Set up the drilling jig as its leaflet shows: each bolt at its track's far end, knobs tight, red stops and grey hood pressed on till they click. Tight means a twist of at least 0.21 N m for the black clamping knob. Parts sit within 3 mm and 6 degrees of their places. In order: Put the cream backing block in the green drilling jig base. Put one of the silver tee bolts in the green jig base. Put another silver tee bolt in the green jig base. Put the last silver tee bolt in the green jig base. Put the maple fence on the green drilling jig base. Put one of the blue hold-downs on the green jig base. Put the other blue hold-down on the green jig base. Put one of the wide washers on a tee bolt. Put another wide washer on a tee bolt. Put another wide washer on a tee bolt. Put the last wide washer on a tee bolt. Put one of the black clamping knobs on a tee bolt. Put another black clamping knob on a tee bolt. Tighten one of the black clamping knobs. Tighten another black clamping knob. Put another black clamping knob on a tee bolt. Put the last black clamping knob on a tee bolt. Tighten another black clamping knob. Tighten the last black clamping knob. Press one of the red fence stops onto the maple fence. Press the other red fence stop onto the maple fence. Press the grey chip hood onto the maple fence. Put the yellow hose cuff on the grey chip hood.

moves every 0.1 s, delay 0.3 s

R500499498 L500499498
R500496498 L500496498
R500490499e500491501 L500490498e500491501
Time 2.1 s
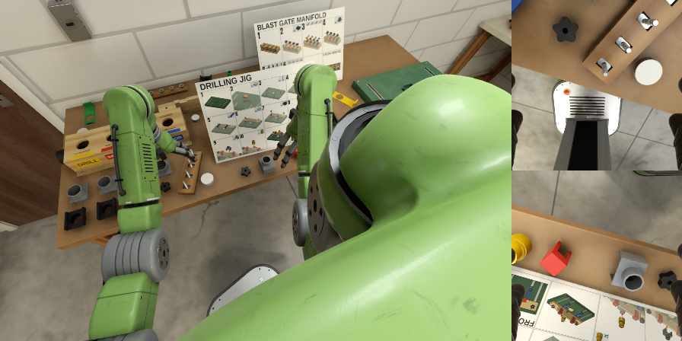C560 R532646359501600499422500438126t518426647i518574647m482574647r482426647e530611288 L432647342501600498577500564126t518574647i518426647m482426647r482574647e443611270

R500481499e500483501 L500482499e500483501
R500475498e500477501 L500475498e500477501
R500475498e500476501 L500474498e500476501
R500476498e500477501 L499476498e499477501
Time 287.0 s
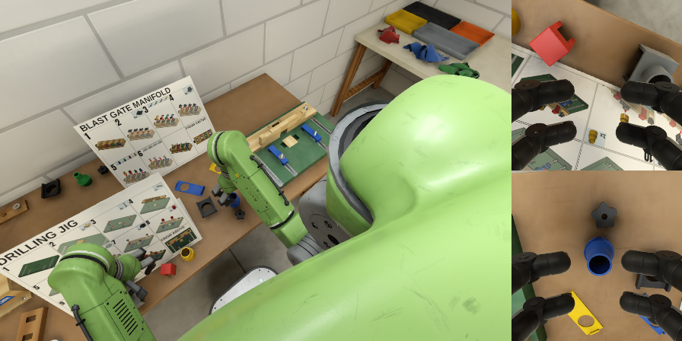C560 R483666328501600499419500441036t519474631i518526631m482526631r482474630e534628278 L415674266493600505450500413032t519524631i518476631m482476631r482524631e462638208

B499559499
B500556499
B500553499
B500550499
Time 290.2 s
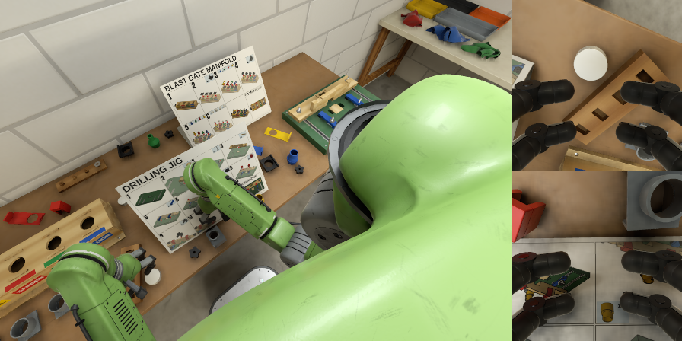C560 R466683320501600499420500441036t519474631i518526631m482526631r482474630e528635279 L415673266492600505450500413032t519524631i518476631m482476631r482524631e459638206

R496499505
R498500502
hold
hold
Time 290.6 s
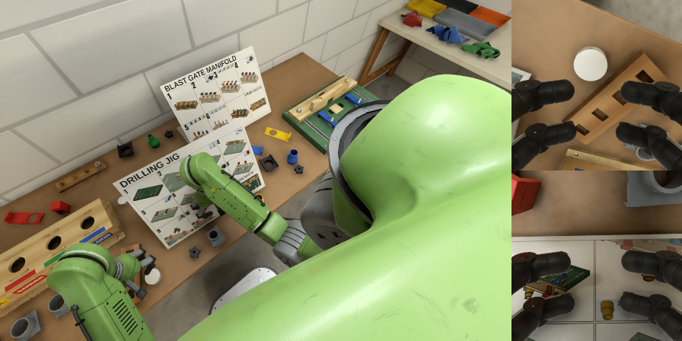C559 R463683324501600499420500441036t519474631i518526631m482526631r482474630e524635282 L415673266492600505450500413032t519524631i518476631m482476631r482524631e459638206

R507492490r500500501 L489503506500501500500
R514483478 L476506514
R519481466 L464508520500502500500
R522483458 L458509522
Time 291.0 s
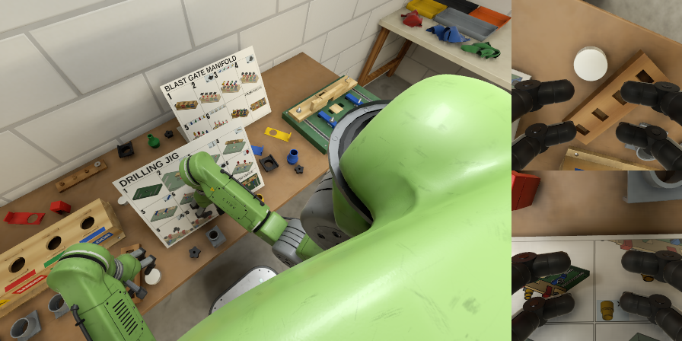C559 R463683324501600499420500441036t519474631i518526631m482526631r482474630e523635282 L414673267493600505450500413032t519524631i518476631m482476631r482524631e459638206

R524485451 L461508521501502501500
R525487446 L468506518501502501500
R526488444 L477504513
R526488445 L485502508
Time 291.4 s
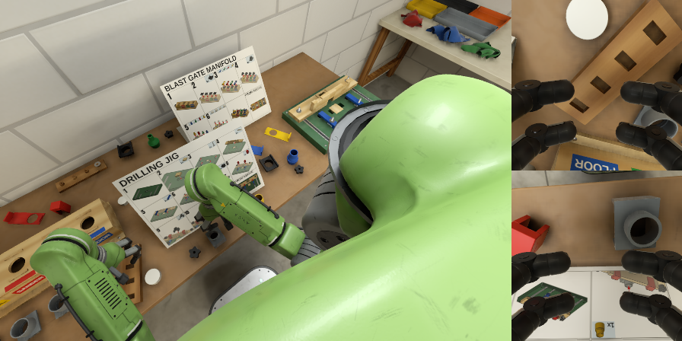C560 R472675306500600500420500440036t519474631i518526631m482526631r482474631e538633273 L397678276493600505447500415032t519524631i518476631m482476631r482524631e449639220

R526488447 L494501504
R524488450
R521490458
R517493466 L500499499
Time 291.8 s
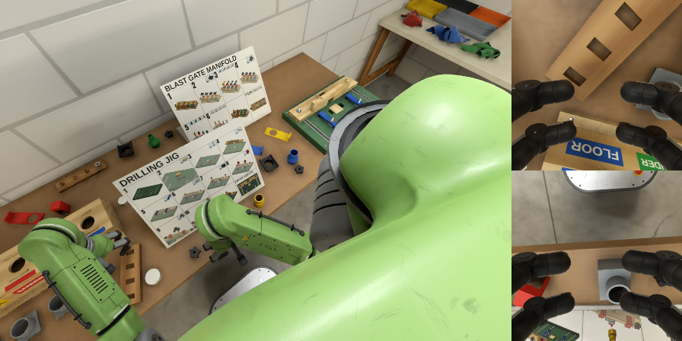C559 R483670284500600500420500440036t519474631i518526631m482526631r482474631e555630274 L389680280493600505447501415032t519524631i518476631m482476631r482524631e443639226

R512496476 L500499499
R507497485
R504498492
hold
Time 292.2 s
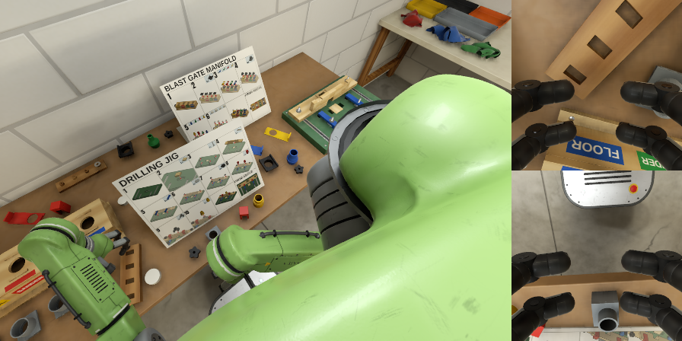C559 R489667271500600500420500440036t519474631i518526631m482526631r482474631e560629281 L389679280493600505447500415032t519524631i518476631m482476631r482524631e443639225

hold
R501500499
hold
B505500500
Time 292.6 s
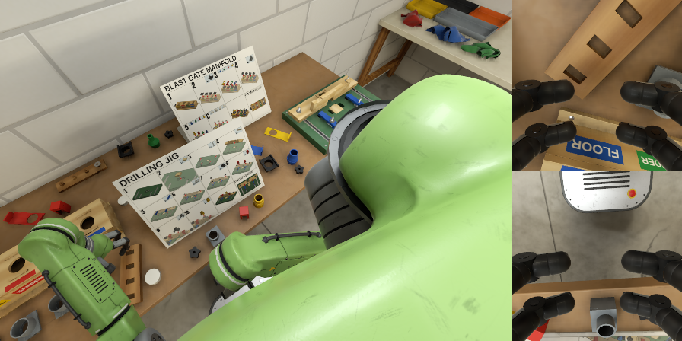C559 R491666268500600499420500441036t519474631i518526631m482526631r482474631e561628284 L389679280493600505447500415032t519524631i518476631m482476631r482524631e444639225

B515500500
B526500500
B535500500
B543500500
B550500500
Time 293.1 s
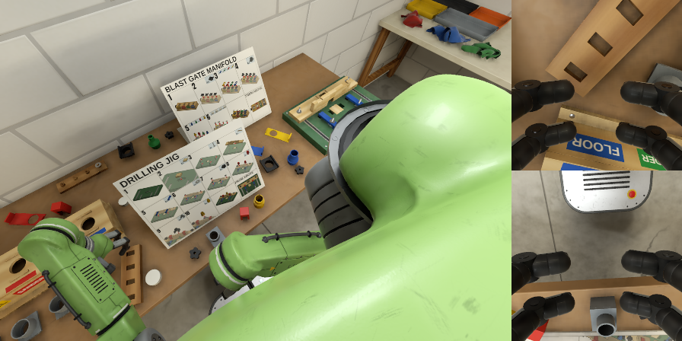C559 R490666269500600500420500441036t519474631i518526631m482526631r482474631e558629287 L388679281492600506447501415032t519524631i518476631m482476631r482524631e441639229

B555499500
B558499500
B558500500
B556500500
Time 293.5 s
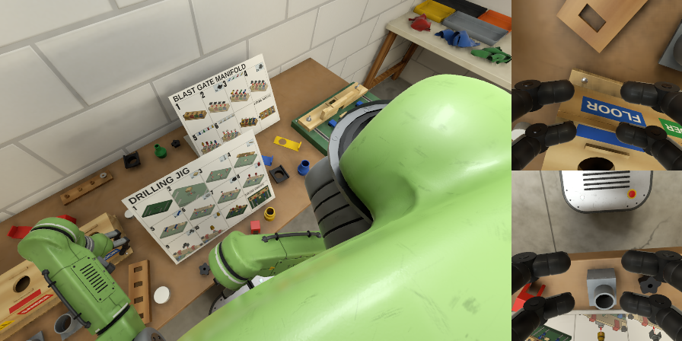C559 R491666268500600499420500441036t519474631i518526631m482526631r482474631e561629284 L389679281493600505447501415032t519524631i518476631m482476631r482524631e443639226

B552500500
B546500500
B539500500
B530500500
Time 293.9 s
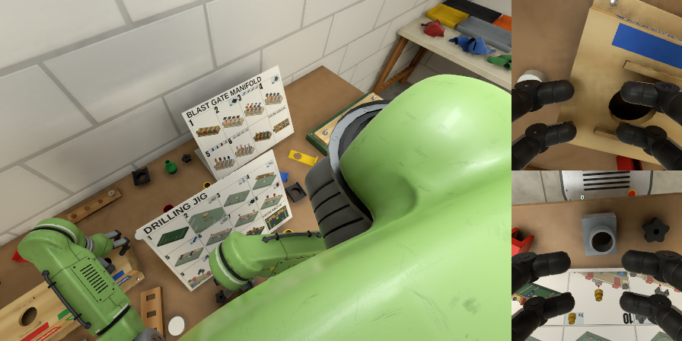C560 R491666268500600499420500440036t519474631i518526631m482526631r482474631e561628283 L389679280493600505447500415032t519524631i518476631m482476631r482524631e444639225

B520500500
B509500500
hold
hold
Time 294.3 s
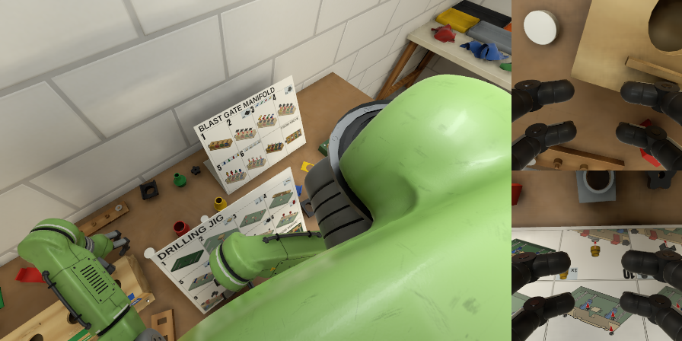C560 R492666267501600499420500440036t519474631i518526631m482526631r482474631e562628283 L390679279493600505447500415032t519524631i518476631m482476631r482524631e445639224

L495499511 B500500500
L487501527501500501500
L481502541501500502500
L479503548501500502500
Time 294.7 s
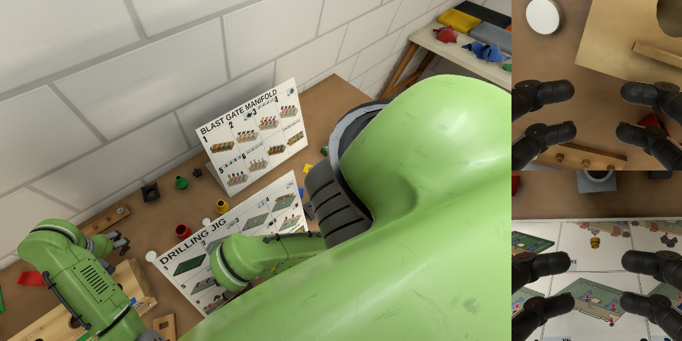C560 R491666268500600499420500440036t519474631i518526631m482526631r482474631e561628284 L389679280493600505447501415032t519524631i518476631m482476631r482524631e444639225

L477501552502500502500
L478499552502500502500
L479498551503500503500
L480499548
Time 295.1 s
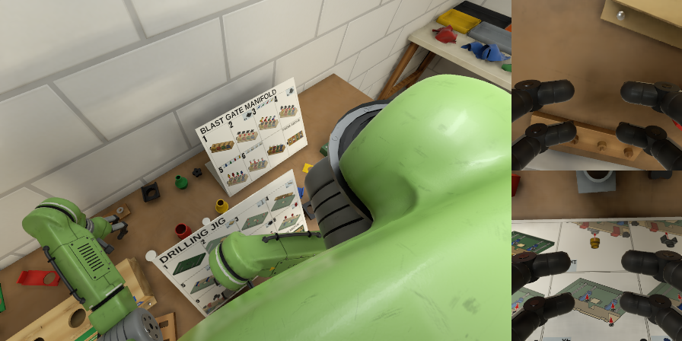C560 R491666268501600499420500441036t519474631i518526631m482526631r482474631e561628283 L381680297491599506447500415032t519524631i518476631m482476631r482524631e433635240

L484508538502501502500
L489516527502500502500
L495518513
L500514504502500501500
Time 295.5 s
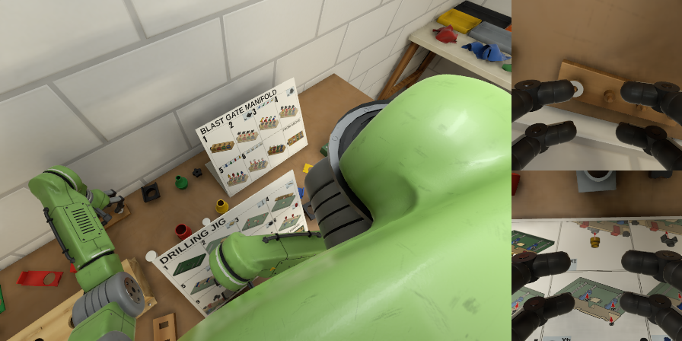C560 R491666268500600499420500440036t519474631i518526631m482526631r482474631e561628284 L371680319488599507447500416032t519524631i518476631m482476631r482524631e423627256

L502509499
hold
L501501499
hold
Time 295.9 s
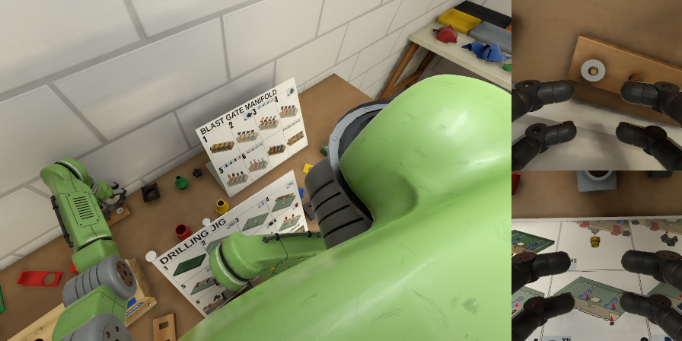C560 R491666268500600499420500440036t519474631i518526631m482526631r482474631e562628283 L370688324487599509446500416032t519524631i518476631m482476631r482524631e423626257

L500500499
hold
L500501499
L499510502
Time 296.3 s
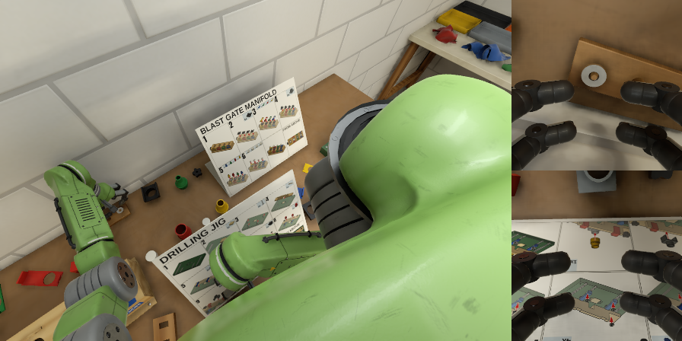C560 R491666268500600499420500440036t519474631i518526631m482526631r482474631e561628284 L370688324487599509446501416032t519524631i518476631m482476631r482524631e422626258

L497520505
L497520504
L499514502
L500507500
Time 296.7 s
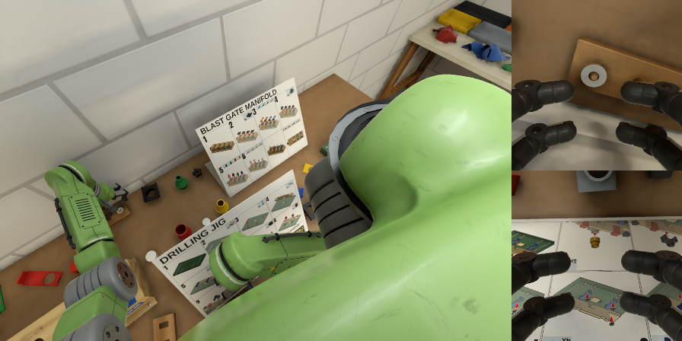C560 R491666268500600499420500440036t519474631i518526631m482526631r482474631e561628284 L369690324487599509446501416032t519524631i518476631m482476631r482524631e422626258

hold
hold
hold
L501499499500501500500
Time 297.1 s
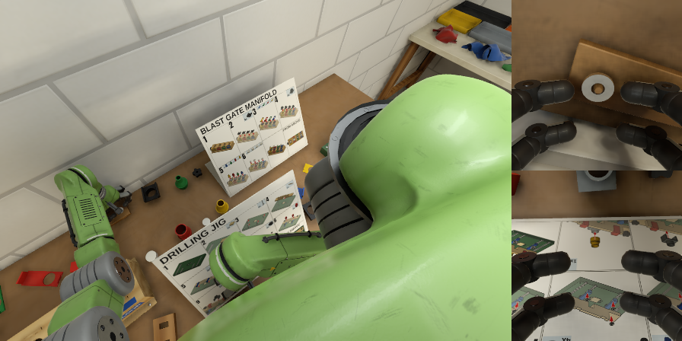C560 R491666268500600499420500440036t519474631i518526631m482526631r482474631e562628283 L369697326487599509446500416032t519524631i518476631m482476631r482524631e421624260

hold
Lt500494500i500506500m500505500r500495500
hold
Li500506500m500505500r500495500
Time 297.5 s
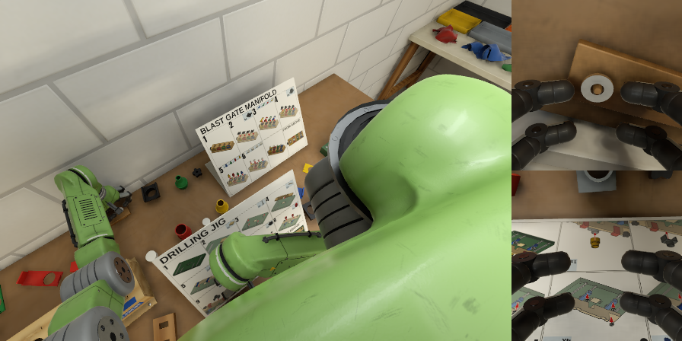C560 R491666268500600499420500440036t519474631i518526631m482526631r482474631e561628284 L369697326487599509446501416032t519524631i518476631m482476631r482524631e421624260

Lt500498500i500506500m500506500r500495500
Lt500498500i500506500m500505500r500495500
Lt500500499i500501500m500506500r500495500
Lt500502499i500500499m500506500r500495500
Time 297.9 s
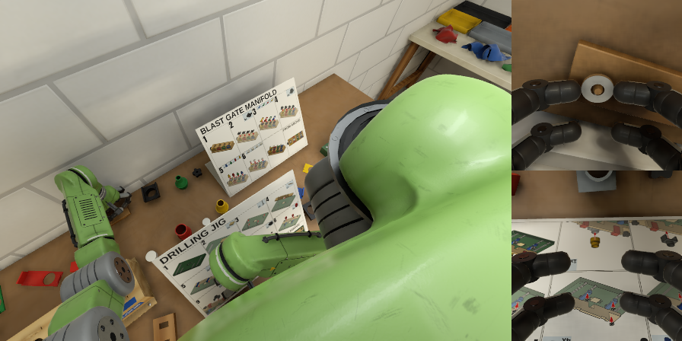C560 R491666268500600499420500440036t519474631i518526631m482526631r482474631e561628284 L369697326487599509446501416021t519519631i518481631m482481631r482519631e421624260

Lm500506500r500495500
Lm500506499r500495499
Lm500506500r500495500
Lm500505500r500495500
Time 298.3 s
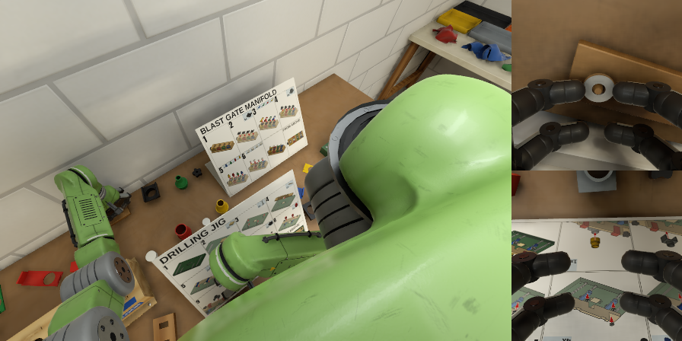C560 R491666268500600499420500440036t519474631i518526631m482526631r482474631e561628284 L369697326487599509446501416019t519519630i518484631m482489631r482513631e421624260

Lr500495500
Lt500495499i500504499m500503498r500497498
Lt500495500i500502500m500502499r500497499
Lt500493500i500502500r500497499
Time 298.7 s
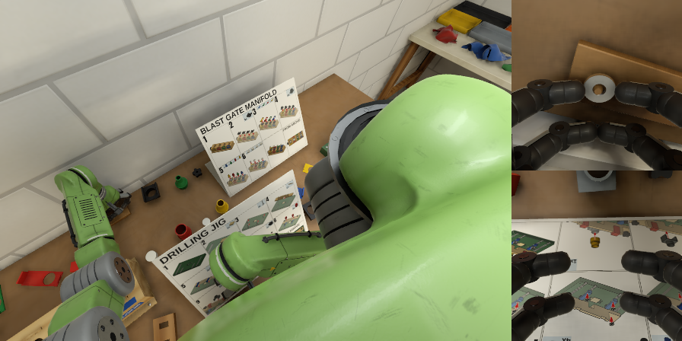C560 R491666268500600499420500440036t519474631i518526631m482526631r482474631e561628284 L369697326487599509446501416020t519520630i518484631m482494631r482508631e421624260

L500499499t500497500i500503499m500504498r500496498
L500497499t500496498i500507496m500507496r500493496
L500495499
L501493499t500496498i500508496m500508496r500493496
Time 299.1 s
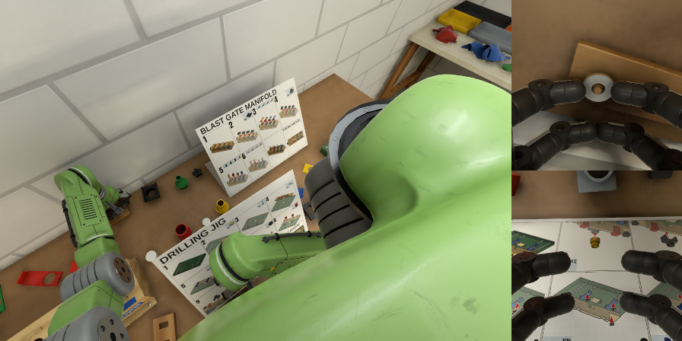C560 R491666268500600499420500440036t519474631i518526631m482526631r482474631e561628284 L368697326487599509446501416017t519517631i518484631m482494632r482507631e421624260

L501492499i500507497
L501492499
L501494498
hold
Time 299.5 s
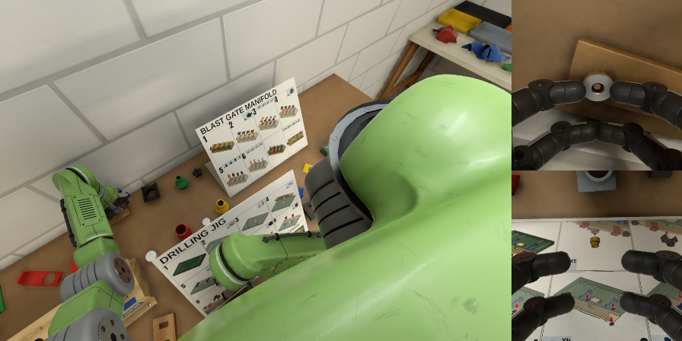C560 R491666268500600499420500441036t519474631i518526631m482526631r482474631e561628284 L369694326487599509446501416016t519516631i518484631m482495631r482506631e421624259

L500498499
hold
hold
hold
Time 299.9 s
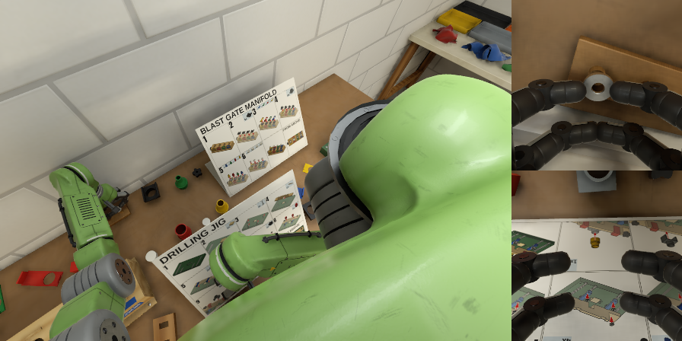C560 R491666268500600499420500440036t519474631i518526631m482526631r482474631e561628284 L369693325487599509446501416016t519516631i518484631m482495631r482506631e421625259

L501484499
L503469496
L514465482
L527472465
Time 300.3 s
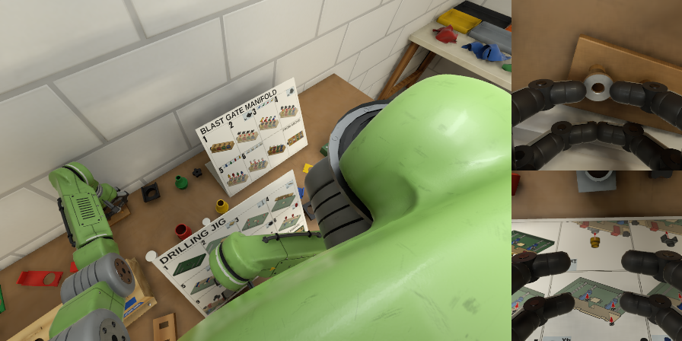C560 R491666268500600499420500440036t519474631i518526631m482526631r482474631e561628284 L369692325487599509446500416016t519516631i518484631m482495631r482506631e421625259

L536479455
L538482451
L539484449
L539485449
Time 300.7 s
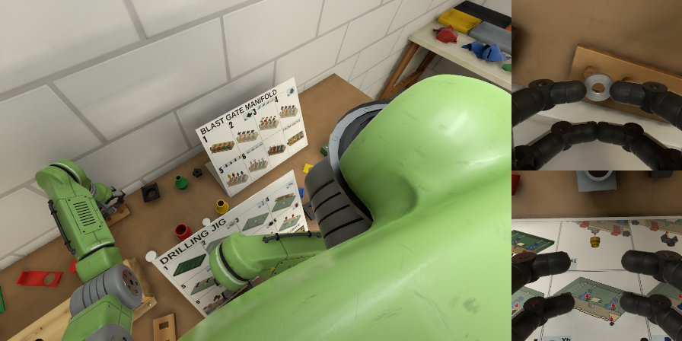C560 R491666268501600499420500440036t519474631i518526631m482526631r482474631e562628283 L374680318486599510446501416016t519516631i518485631m482495631r482506631e427629252

L539485450
L539486450t500495497i500506498
L539487449
L539488448
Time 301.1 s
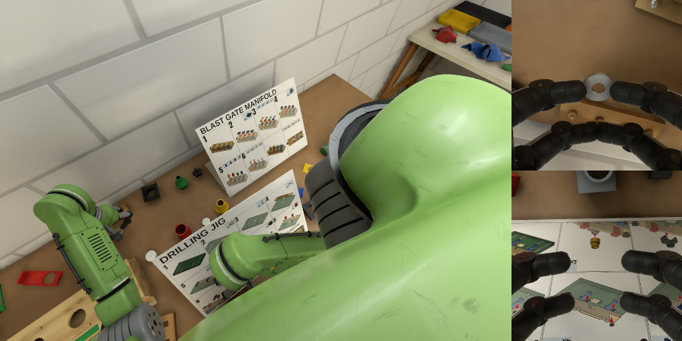C559 R491666268501600499420500440036t519474631i518526631m482526631r482474631e561628284 L390673298486598510446501416016t519516631i518485631m482495631r482506631e440637234

L539487448
L539487448
L537487449
L534487453
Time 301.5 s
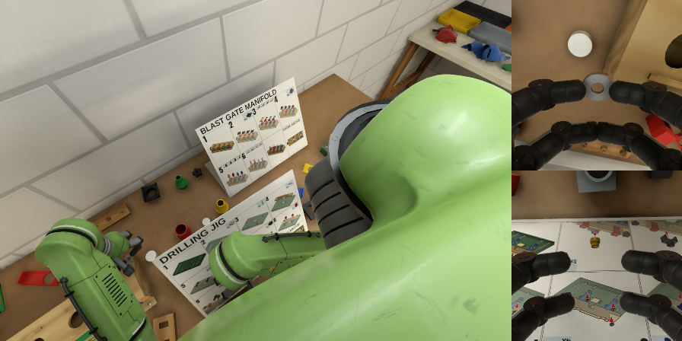C559 R491666268501600499420500441036t519474631i518526631m482526631r482474631e561628284 L408666275486599510446501416016t519516631i518484632m482495631r482506631e456637210

Re500501500 L528489462e523476455
L522491471
L514494482
L508497490
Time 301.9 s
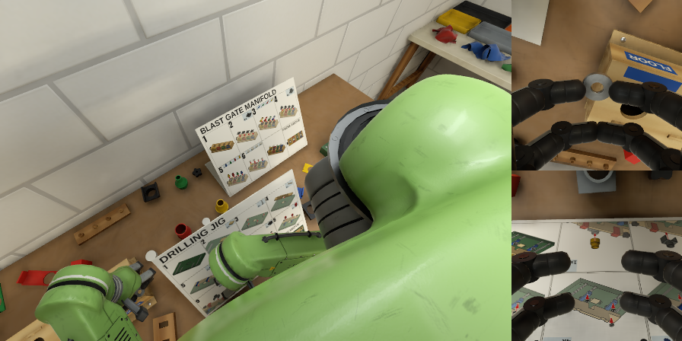C559 R491666268500600499420500440036t519474631i518526631m482526631r482474631e561629284 L422661257486599510446501416016t519516631i518484632m482495631r482506631e466633194

L503499496
hold
hold
hold
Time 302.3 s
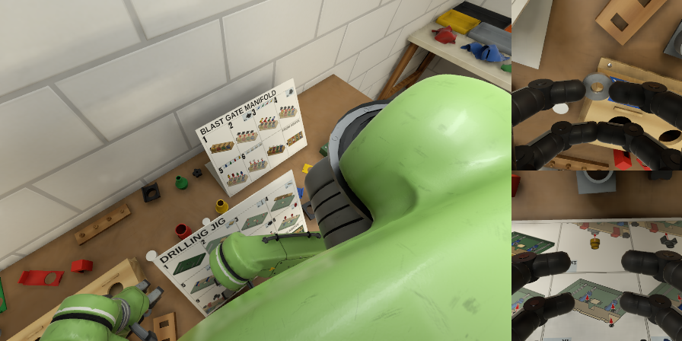C559 R491667268500600499420500440036t519474631i518526631m482526631r482474631e561630284 L428659249487599510446501416016t519516631i518484632m482495631r482506631e471627184

hold
hold
L500500500500501500500
hold
hold
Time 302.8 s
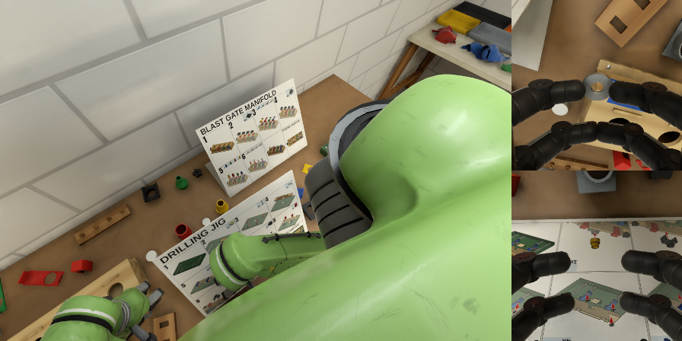C559 R491667268500600499420500440036t519474631i518526631m482526631r482474631e561630284 L429659248487599509446501416016t519516631i518484632m482495631r482506631e471627183

B498500500
B490500500
L500500500 B479500500
B468500501
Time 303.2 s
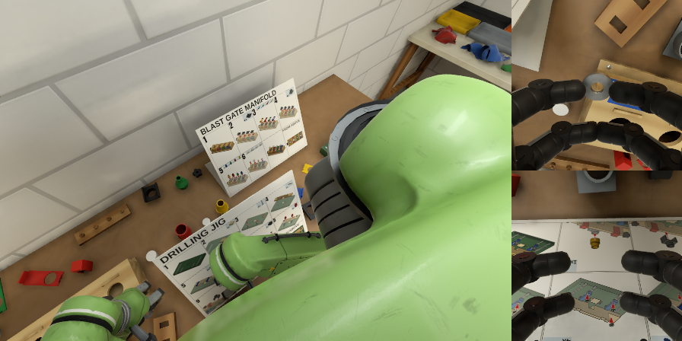C559 R491667268500600499420500440036t519474631i518526631m482526631r482474631e561630284 L429659248487599509445501417016t519516631i518484632m482495631r482506631e471627183

B459500501
B450500501
B444500500
Li500508496 B441500501
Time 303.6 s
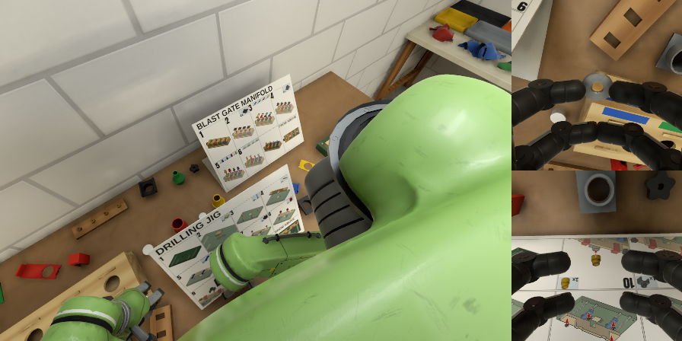C560 R492667267501600499420500441036t519474631i518526631m482526631r482474631e561629284 L430659247487599509445500417016t519516631i518484632m482495631r482506631e471627182

B440499501
B441499501
B445500500
B450500501
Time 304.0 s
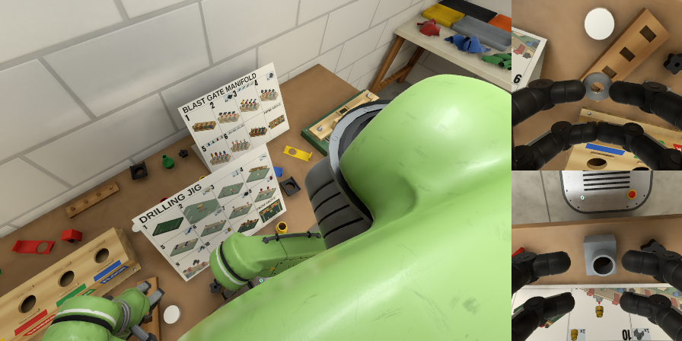C559 R491667268500600499420500440036t519474631i518526631m482526631r482474631e559630287 L429659248487599509445501417016t519516631i518484632m482495631r482506631e468627186

B457500501
B466500501
B477500500
B488500500
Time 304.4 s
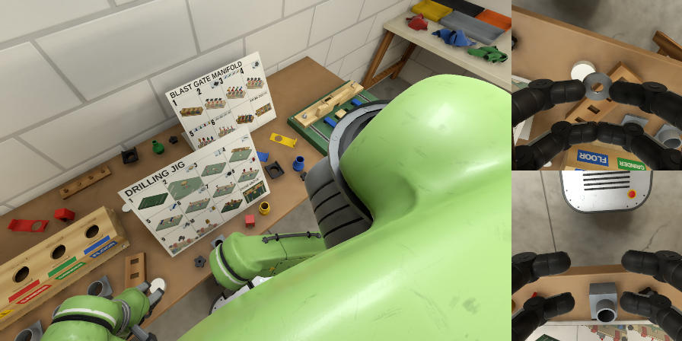C559 R491667269500600500420500440036t519474631i518526631m482526631r482474631e560630285 L428659249487599510445501417016t519516631i518484632m482495631r482506631e470627184

B496499500
B500496500
B501492500
B501488500
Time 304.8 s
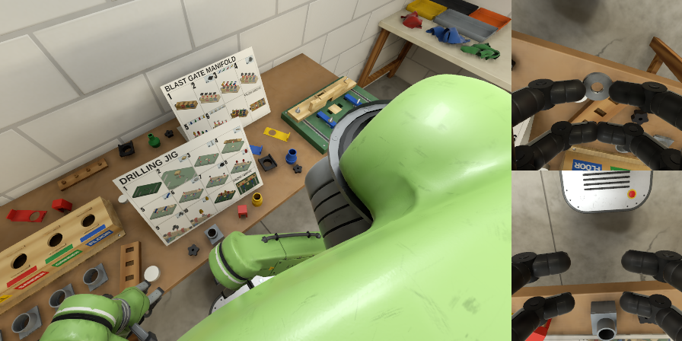C559 R490667269500600500420500440036t519474631i518526631m482526631r482474631e560630285 L428659249487599510445501417016t519516631i518484632m482495631r482506631e470628185

B500484500
B499480499
B499476499
B500473500
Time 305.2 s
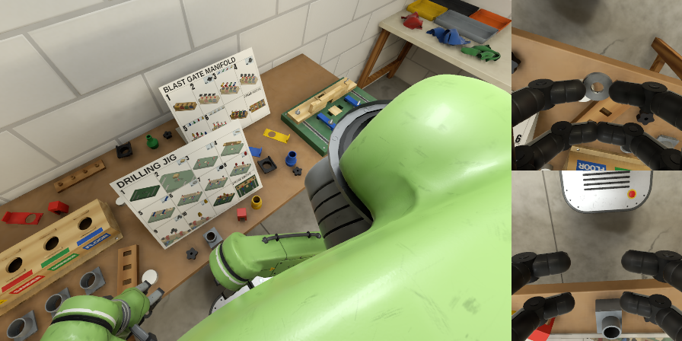C559 R491667268501600499420500440036t519474631i518526631m482526631r482474631e561630284 L429659248487599509445501417016t519516631i518484632m482495631r482506631e472627182

B501469500
B500465500
B500462499
B500459499
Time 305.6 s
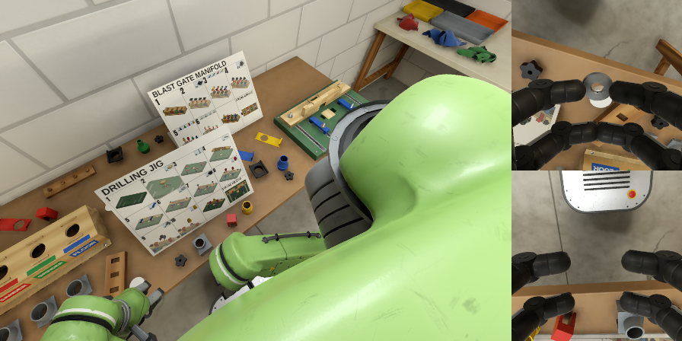C559 R491667268500600499420500440036t519474631i518526631m482526631r482474631e559630284 L429659249487599510445501417016t519516631i518484632m482495631r482506631e470627183

B500455499
B500452500
B500449500
B500447499
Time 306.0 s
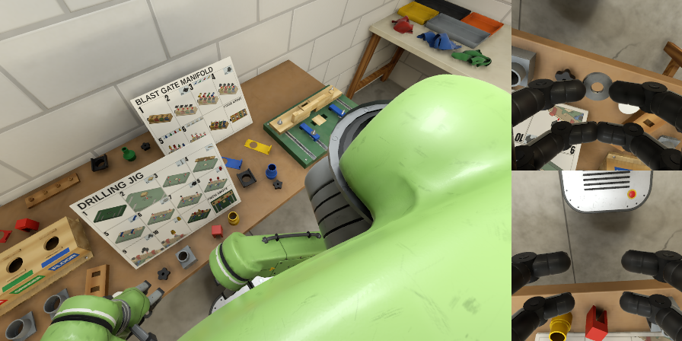C559 R491667268501600499420500440036t519474631i518526631m482526631r482474631e559630283 L429659248487599509445501417016t519516631i518484632m482495631r482506631e470627182

B500444499
B500442499
B500440499
B500438499
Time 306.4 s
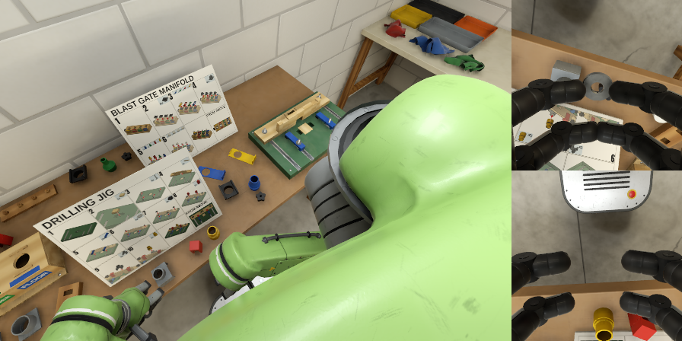C559 R491667268500600499420500440036t519474631i518526631m482526631r482474631e561630284 L429659248487599509445501417016t519516631i518484632m482495631r482506631e471627183

B500435500
B500434500
B500433499
B500432499
